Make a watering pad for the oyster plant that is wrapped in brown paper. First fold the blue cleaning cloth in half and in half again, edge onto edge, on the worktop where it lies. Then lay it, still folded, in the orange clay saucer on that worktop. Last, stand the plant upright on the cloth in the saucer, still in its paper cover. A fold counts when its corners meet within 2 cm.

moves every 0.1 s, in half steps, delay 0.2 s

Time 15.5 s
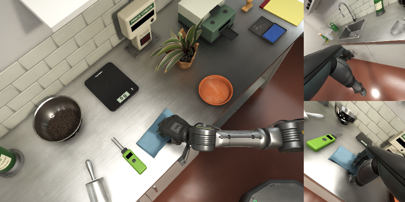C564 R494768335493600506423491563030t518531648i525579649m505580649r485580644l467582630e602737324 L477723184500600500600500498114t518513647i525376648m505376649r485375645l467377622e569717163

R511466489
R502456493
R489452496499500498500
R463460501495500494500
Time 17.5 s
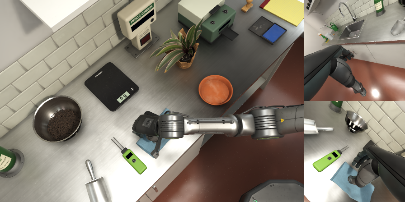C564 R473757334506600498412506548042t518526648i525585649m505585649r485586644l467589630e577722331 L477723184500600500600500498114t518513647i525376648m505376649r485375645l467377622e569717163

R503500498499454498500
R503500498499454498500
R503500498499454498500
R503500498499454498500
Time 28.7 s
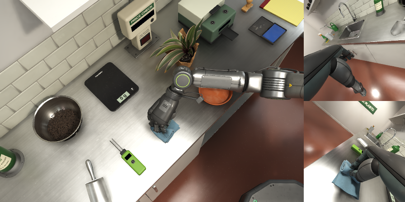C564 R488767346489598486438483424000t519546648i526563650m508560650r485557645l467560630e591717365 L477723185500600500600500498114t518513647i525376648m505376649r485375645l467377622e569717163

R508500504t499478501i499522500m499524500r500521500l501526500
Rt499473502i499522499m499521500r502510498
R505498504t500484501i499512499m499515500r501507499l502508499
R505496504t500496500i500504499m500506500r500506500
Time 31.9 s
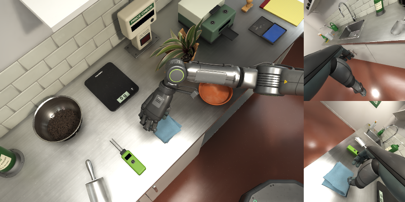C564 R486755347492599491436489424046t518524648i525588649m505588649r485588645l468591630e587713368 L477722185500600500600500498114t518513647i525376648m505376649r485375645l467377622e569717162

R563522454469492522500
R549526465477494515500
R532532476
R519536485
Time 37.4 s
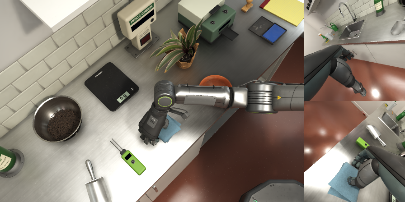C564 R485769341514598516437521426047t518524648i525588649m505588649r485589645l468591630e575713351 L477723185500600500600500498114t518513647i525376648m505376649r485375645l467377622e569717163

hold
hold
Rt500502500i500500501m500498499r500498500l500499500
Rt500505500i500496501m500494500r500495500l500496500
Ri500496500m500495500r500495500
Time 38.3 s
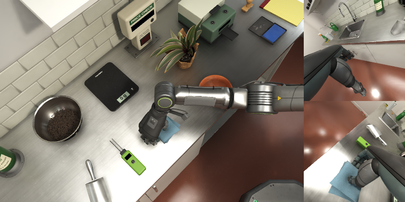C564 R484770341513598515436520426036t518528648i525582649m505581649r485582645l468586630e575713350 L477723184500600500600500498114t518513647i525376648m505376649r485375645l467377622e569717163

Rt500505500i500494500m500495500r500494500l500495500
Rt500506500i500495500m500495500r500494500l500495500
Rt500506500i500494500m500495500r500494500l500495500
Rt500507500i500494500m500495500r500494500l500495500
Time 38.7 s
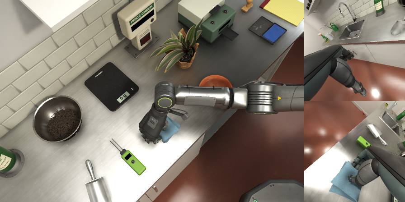C564 R485770341514598516436521426026t518531649i525575649m505575649r485574645l467580630e575713350 L477723185500600500600500498114t518513647i525376648m505376649r485375645l467377622e569717163

Rt500508499i500494500m500495500r500494500l500495500
Rt500504499i500493500m500494500r500494500l500494500
Ri500493500m500494500r500494500l500494500
Ri500492499m500494499r500494499l500494500
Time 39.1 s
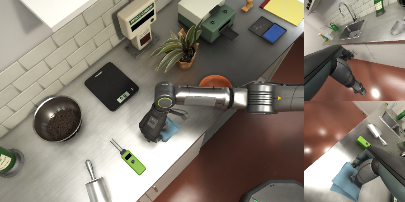C564 R485770341514598516436521426017t518534649i525569650m505569650r485567645l467573630e575713350 L477723184500600500600500498114t518513647i525376648m505376649r485375645l467377622e569717163

Ri500491498m500494499r500494499l500494500
Ri500492498m500494499r500495500l500494500
Rm500494499l500494500
Rt500508499i500497499m500499499l500495500
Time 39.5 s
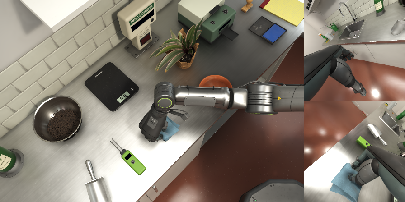C564 R485770341514598516437521426013t518532649i525562650m505563650r485560645l467565630e575713350 L477723184500600500600500498114t518513647i525376648m505376649r485375645l467377622e569717163

Rt501513498i499495499m500498499
Rt501517497i499494498
Ri499493497m501496498
Rt501516496i500493497m501495498
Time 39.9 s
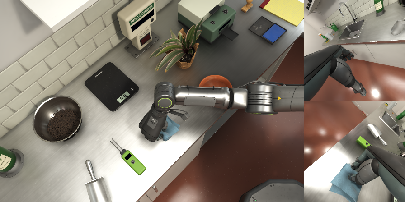C564 R485770341514598516437521426011t518533649i525561650m504562650r485558645l467560630e575713350 L477723184500600500600500498114t518513647i525376648m505376649r485375645l467377622e569717163

Rt501516496i500493497
Rt501517496
hold
R504498499t501521495i499492497m500495498
R504486499t503534489i498486494m500491496
R503470500t505548480i497478490m501487494
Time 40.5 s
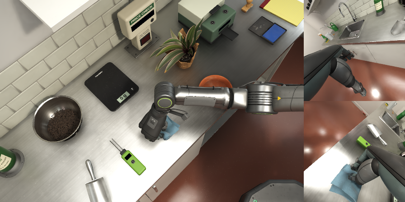C564 R485770341514598516436521426009t518533649i526558649m505560650r485558645l467560630e575713350 L477723184500600500600500498114t518513647i525376648m505376649r485375645l467377622e569717163

R504456502t506551477i496476488m501487493
R507448502m502487493
R512440506t506550477m503487493
R520434510m502486493
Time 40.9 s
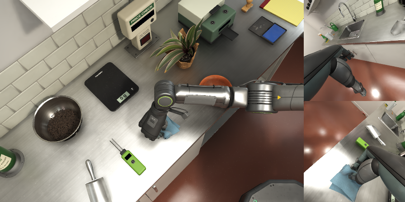C564 R485767341514598516437521426005t518535649i525559649m503559649r485558645l467560630e575713351 L477723185500600500600500498114t518513647i525376648m505376649r485375645l467377622e569717163

R527430515
R533432520
R544442532498508501500
R559454541497516502500
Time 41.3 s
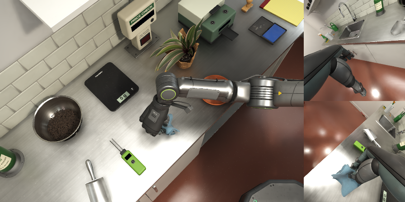C564 R487756343513598516436521426005t520537649i526560650m510559650r485558645l467560630e577712356 L477723184500600500600500498114t518513647i525376648m505376649r485375645l467377622e569717162

R580472555496524505500
R591484563495530506500
R599494567495532506500
R599496570495534506500
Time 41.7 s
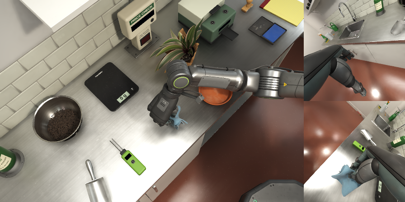C564 R496747350512598514430519431005t519537649i526560650m510559650r485558645l467560630e586713366 L477723184501600500600499498114t518513647i525376648m505376649r485375645l467377622e569717162

R601498569496534508500
R599498567496534508500
R599498567495532506500
R599496567495532506500
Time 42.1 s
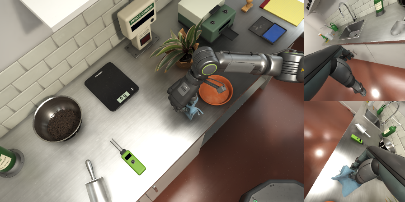C564 R513747362510599509417513446005t518537649i526560650m510560650r485558645l467560630e608713383 L477722185500600500600500498114t518513647i525376648m505376649r485375645l467377622e569717162

R599496567495532506500t506549477
R599496567496534508500
R601498566496534508500
R601498566496534508500
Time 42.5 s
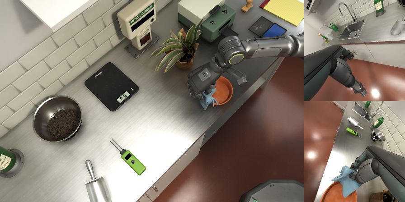C564 R530746374507600505408508463005t517537649i526560650m510560650r485558645l467559630e632704398 L477723185500600500600500498114t518513647i525376648m505376649r485375645l467377622e569717162

R601496566496532508500
R593496562496530508500
R566496543496522505500
R535498519
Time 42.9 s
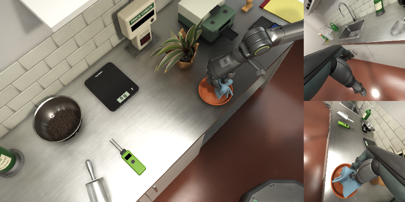C564 R547746386502600502402502483005t516538649i526560650m510561651r485558645l467560630e655686409 L477722185500600500600500498114t518513647i525376648m505376649r485375645l467377622e569717162

hold
hold
hold
hold
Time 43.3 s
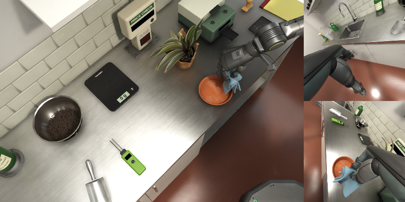C564 R556746391500600500400500492005t515538649i526560649m510561651r485558645l467559630e663675413 L477722185500600500600500498114t518513647i525376648m505376649r485375645l467377622e569717162

hold
R506496498
R506494498
hold
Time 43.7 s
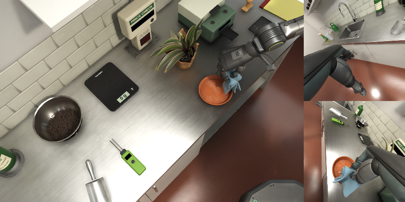C564 R555746391500600500400500492005t515538649i526560649m510561651r485558645l467559630e663675413 L477723185500600500600500498114t518513647i525376648m505376649r485375645l467377622e569717162

hold
hold
hold
hold
R496514495
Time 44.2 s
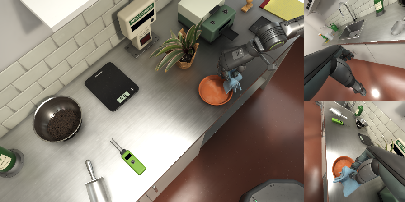C564 R556746391500600500400500492005t515538649i526560649m510562651r485558645l467559630e663674413 L477723185500600500600500498114t518513647i525376648m505376649r485375645l467377622e569717162

R488532491
R481544489
R479544489500500497500
R477538490501500494500
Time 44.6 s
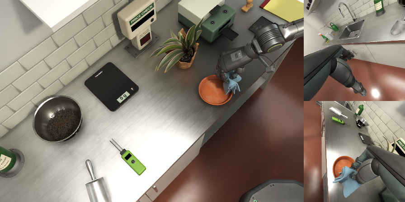C564 R555749391500600500400500492005t515538649i526560649m511562651r485558645l467559630e663678412 L477723185500600500600500498114t518513647i525376648m505376649r485375645l467377622e569717162

R475534494501500492500
R471530495501500492500
R469528496501500492500
R468526494501500492500
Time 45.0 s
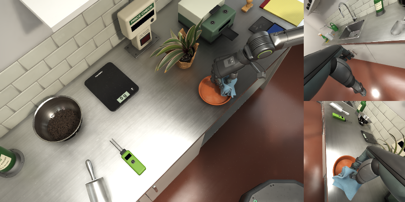C564 R551756390503600500400503492005t515538649i526559649m510562651r485558645l467559630e659692406 L477723185500600500600500498114t518513647i525376648m505376649r485375645l467377622e569717162

R468524494501500492500
R468520494501500492500
R469518496502500493500
R472516496502500493500
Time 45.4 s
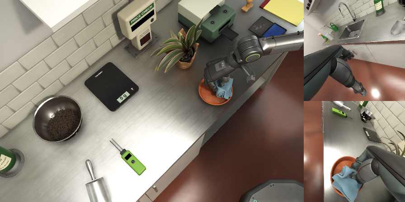C564 R545761389508600500401508492005t515538649i526559649m510561651r485558645l467559630e651701401 L477723185500600500600500498114t518513647i525376648m505376649r485375645l467377622e569717162

R475514497501500494500
R484508495
hold
R500498497
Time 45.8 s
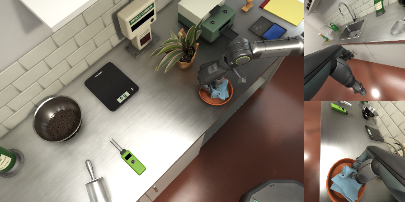C564 R539765389513599501401513492005t515538649i526559649m510561651r485558645l467559630e643707397 L477723185500600500600500498114t518513647i525376648m505376649r485375645l467377622e569717163

hold
hold
hold
hold
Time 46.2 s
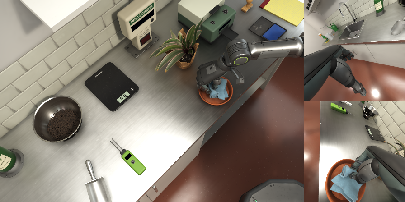C564 R539766389514599501401514492005t515538649i526559649m510561651r485558645l467559630e642707396 L477722185500600500600500498114t518513647i525376648m505376649r485375645l467377622e569717163

R499498498
hold
R500498497502500499500
hold
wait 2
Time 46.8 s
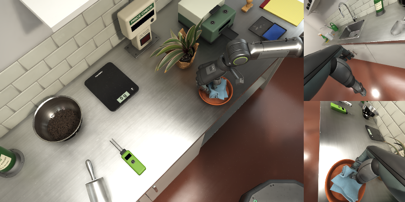C564 R538766389514599501401514492005t515538649i526559649m510561651r485558645l467559630e642708396 L477723185500600500600500498114t518513647i525376648m505376649r485375645l467377622e569717162

Rt508544480i496479490m495486492r500502500l500503500
Rt505523491i498497497m495500496r500512501l499508501
Rt504498498i499516501m497517498r500518500l499523501
Rt504488500i499518500m501521499r500520500l500525500
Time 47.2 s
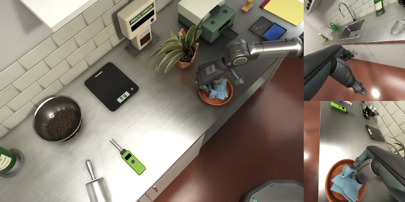C564 R538766389514599501401514492005t514538649i526559649m505562651r485559645l467561630e641708395 L477723185500600500600500498114t518513647i525376648m505376649r485375645l467377622e569717163

Rt504485501i499522499m501518499r501512499l502518499
Rt502488500i499516498r501510499
Rt500497500i500507499m500506500
Ri500500501m500505501r500504500
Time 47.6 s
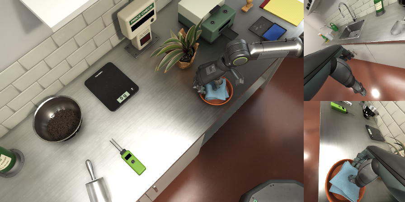C564 R539766389514599501401514492037t518527648i525583649m505582648r485580645l467587631e641708395 L477723185500600500600500498114t518513647i525376648m505376649r485375645l467377622e569717163

Ri500498501m499505501r500503500
Rt500501500r499503501
Rm499505502
Rr499503501
hold
R499498498r500503501
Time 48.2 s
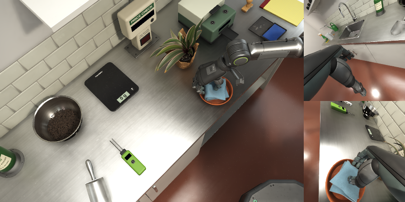C564 R539765389514599501401514492040t518526648i525585649m504584648r485584644l468588630e642708396 L477723185500600500600500498114t518513647i525376648m505376649r485375645l467377622e569717163

R499494498m500505502
R499490498r500504501
R500484500r500503500
R502474499
R503466498m500501500r500499499
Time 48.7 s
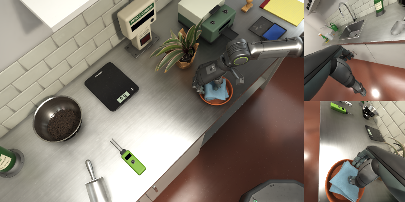C564 R538765389514599501401514492042t518526648i525585649m504586650r485587645l468588630e641707396 L477723185500600500600500498114t518513647i525376648m505376649r485375645l467377622e569717163

R503462498m500497499r500498500
R503460498m500496499r500498500
R500460497
R498458497
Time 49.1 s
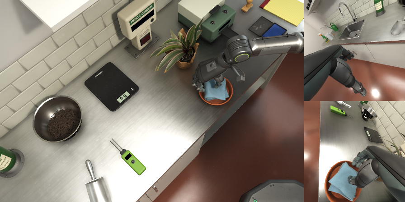C564 R538759389514599501401514492042t518526648i525585649m504587650r485586645l468588630e641704398 L477723185500600500600500498114t518513647i525376648m505376649r485375645l467377622e569717162

R494452495
R488444491
R486434491
R484440489
